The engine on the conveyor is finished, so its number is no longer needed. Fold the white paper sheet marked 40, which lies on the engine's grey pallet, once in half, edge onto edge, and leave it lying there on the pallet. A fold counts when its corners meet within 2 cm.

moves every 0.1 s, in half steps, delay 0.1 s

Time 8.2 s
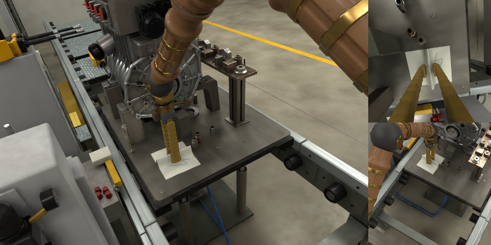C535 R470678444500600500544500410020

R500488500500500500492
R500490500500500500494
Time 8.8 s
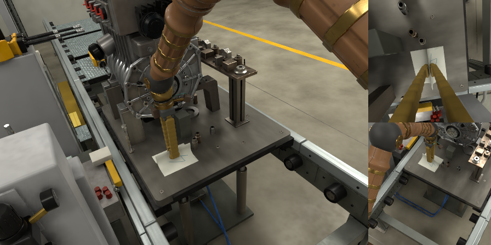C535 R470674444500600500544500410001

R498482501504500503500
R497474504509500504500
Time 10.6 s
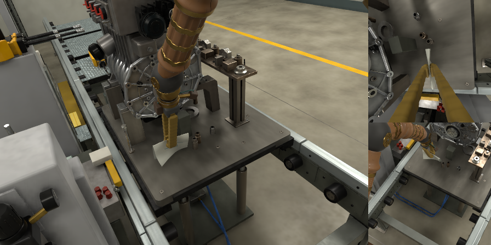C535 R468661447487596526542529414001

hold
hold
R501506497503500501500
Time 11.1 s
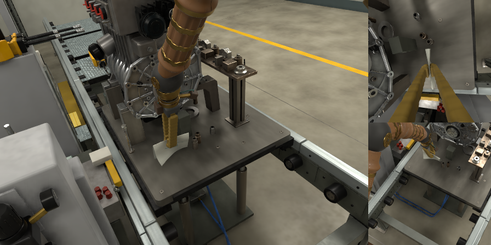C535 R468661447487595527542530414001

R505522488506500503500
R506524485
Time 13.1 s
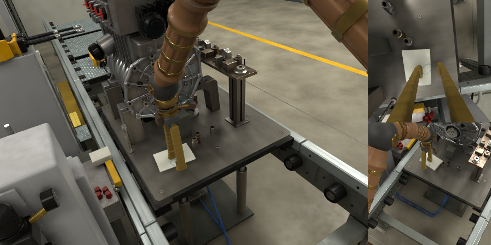C535 R474676434500600500543500410054

R503476498500490500500
R504468491500480500500
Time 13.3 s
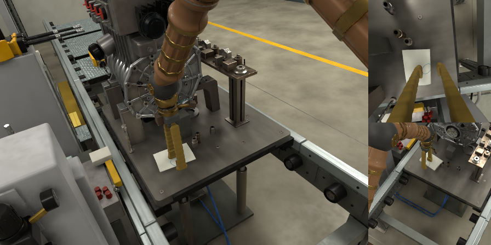C535 R474674434500600500545500411054

R506466483500472500484
R506472483500466500500
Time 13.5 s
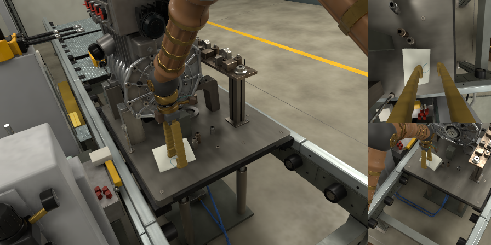C535 R474671433500600500553500415054

R507482487500462500500
R503490494500446500500
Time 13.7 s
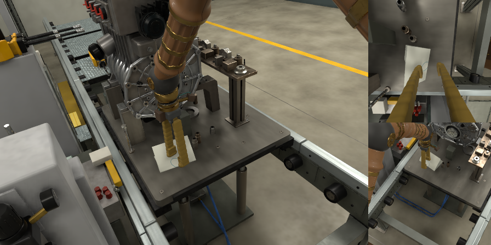C535 R475668431500600500564500423054

R501496497500428500500
R499500498500420500500
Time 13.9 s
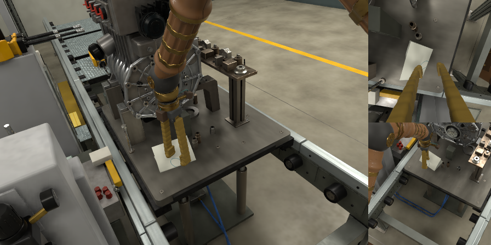C535 R475667430500600500580500439054

R500500500500418500500
R500500500500418500500
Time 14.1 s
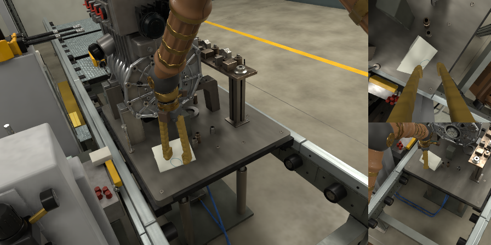C535 R475667430500600500594500466054

R500500500500420500500
R499508503500436500500
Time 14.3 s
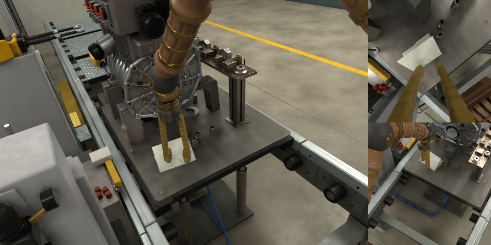C535 R475667430499600500600501496042

R498516508500454500500
R495526512500466500500
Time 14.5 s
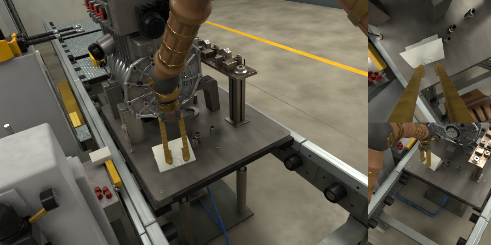C535 R475669431500600500598501518038

R493528516502474499500
R494530517502484499500
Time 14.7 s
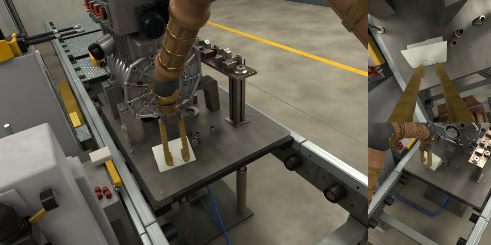C535 R474672432500600500596500529038

R495530516500490500500
R496524514
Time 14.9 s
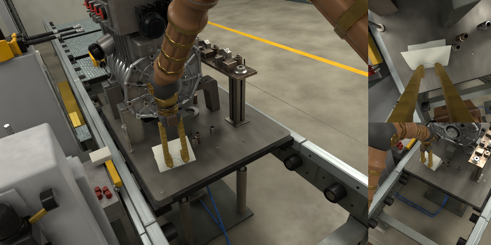C535 R474675434500600500594500534038

R496518509
R497516504
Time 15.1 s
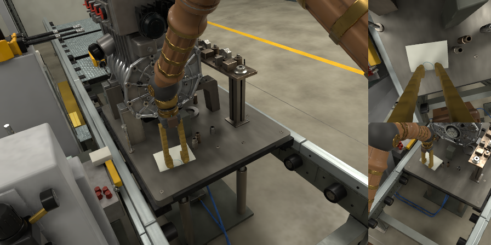C535 R473677436500600500593500536038

R500512500
R501508497
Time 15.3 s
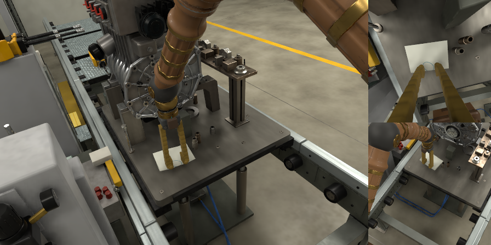C535 R473679436500600500593500536038

hold
hold
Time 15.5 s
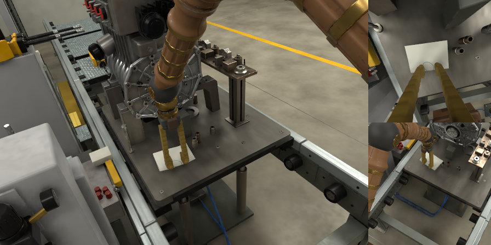C535 R473679436500600500593500536038

R502498499
R501486497
R500474496
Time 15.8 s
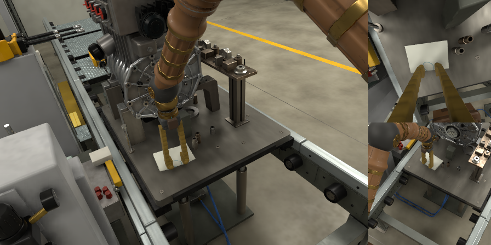C535 R473678436500600500593500536038

R502468495500500500531
R503476494
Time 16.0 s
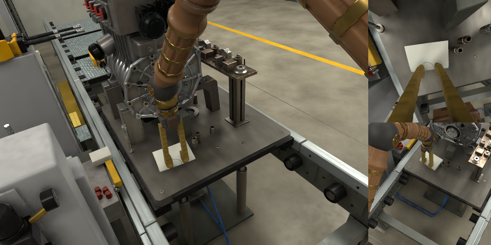C535 R473676435500600500593500536038

R503484494500500500540
R502492495500500500540
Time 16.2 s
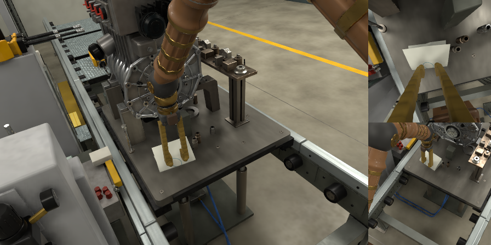C535 R474673435500600500593500536038

R499496498500500500540
R500500500500500500540
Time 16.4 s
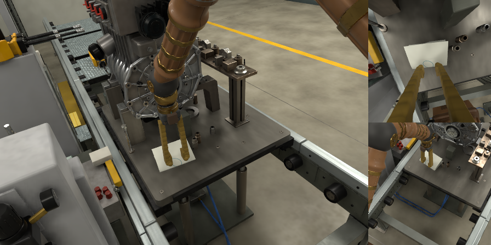C535 R474672434500600500593500536045

R500500500500500500540
R500500500500500500538
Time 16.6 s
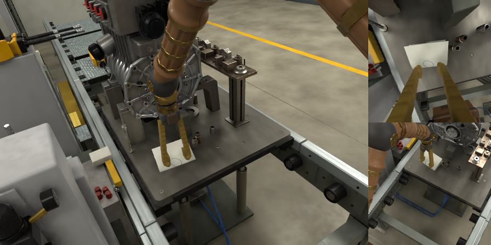C535 R474672434500600500593500536062

hold
hold
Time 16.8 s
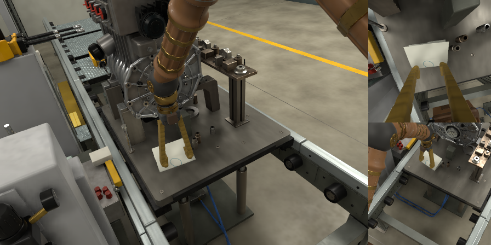C535 R474672434500600500593500536080

hold
hold
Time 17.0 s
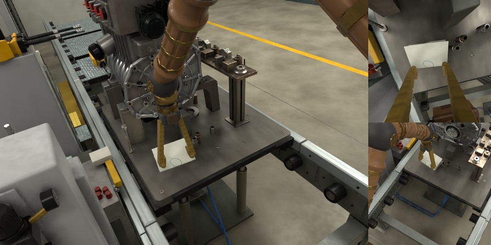C535 R474672434500600500593500536098

R500500500
R499510503
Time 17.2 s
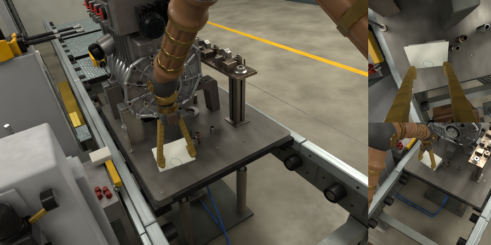C535 R474672434500600500593500536100

R498522505
R499528507
